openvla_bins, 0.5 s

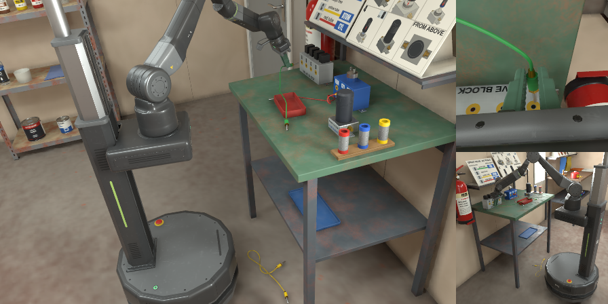R 275 -410 1775, 43 70 58, -30 -49 82, 13. Base. Camera 1570, -11 -83 -54

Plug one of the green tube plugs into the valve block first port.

138 125 129 128 133 134 0 128 128 128
